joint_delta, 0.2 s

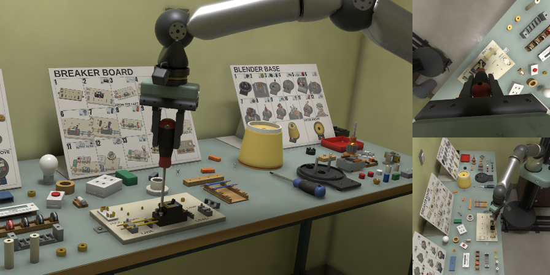R joints 1 60 21 50 -19 73 -72, 731 95 198, 1 0 -100, 100 -3 1, 32. Torso joints 582. Camera 601 1122 500, 5 -96 -27, -99 -7 9

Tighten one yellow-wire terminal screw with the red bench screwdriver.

R490497472507524490635468
